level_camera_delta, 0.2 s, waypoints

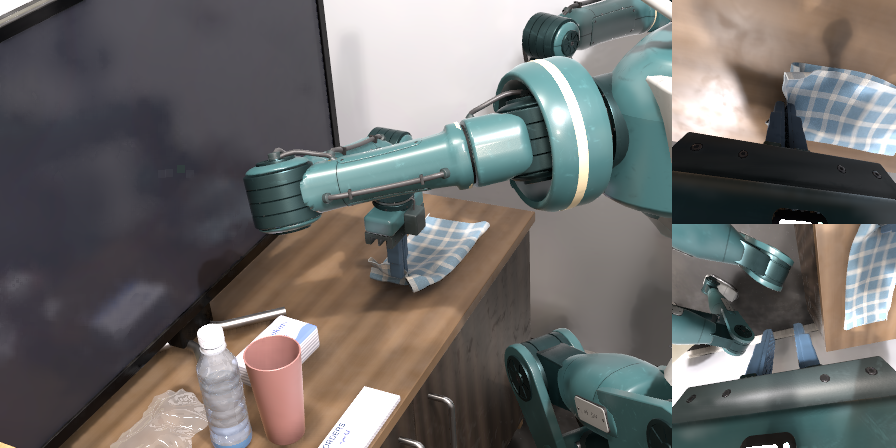R 237 726 1322, 0 100 0, -87 0 49, 26. L 5 883 1347, -1 100 1, 49 0 87, 2. Camera 1421, -5 51 86, 99 11 0

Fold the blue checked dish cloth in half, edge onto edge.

R500500500 L501494499500500500498
